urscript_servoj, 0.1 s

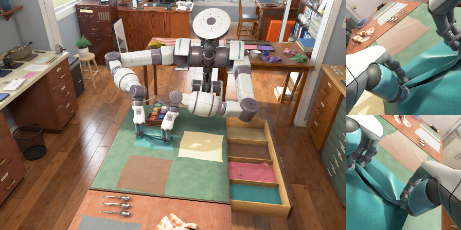R joints 111 78 -84 119 61 -57 43, 686 -371 842, -1 0 -100, 99 12 -1, 0, tips 22 57 150, 25 74 154, 6 65 151. L joints 104 10 -78 102 36 -94 77, 702 -210 827, -1 0 -100, -99 11 1, 2, tips 22 -47 154, 30 -77 155, 6 -62 155. Torso joints 325. Base. Camera 1984 13 1849, -83 -12 -55, -14 99 0
servoj([1.9348, 1.3574, -1.4602, 2.0839, 1.0586, -0.9949, 0.7481]) # right
rq_move(255) # right
set_thumb([0.022, 0.057, 0.150]) # right
set_index([0.025, 0.074, 0.154]) # right
set_middle([0.006, 0.065, 0.151]) # right
servoj([1.8173, 0.1725, -1.3684, 1.7756, 0.6270, -1.6394, 1.3371]) # left
rq_move(250) # left
set_thumb([0.022, -0.047, 0.154]) # left
set_index([0.030, -0.077, 0.155]) # left
set_middle([0.006, -0.062, 0.155]) # left
set_torso([0.325])
set_base([0.000, 0.000, 0.0000])

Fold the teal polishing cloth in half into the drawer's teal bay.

set_thumb([0.027, 0.084, 0.137]) # right
set_index([0.029, 0.047, 0.144]) # right
set_middle([0.007, 0.061, 0.149]) # right
servoj([1.8240, 0.1710, -1.3589, 1.7780, 0.6363, -1.6493, 1.3330]) # left
rq_move(255) # left
set_thumb([0.022, -0.053, 0.154]) # left
set_index([0.030, -0.076, 0.155]) # left
set_middle([0.006, -0.060, 0.154]) # left
set_base([0.000, 0.000, 0.0001])
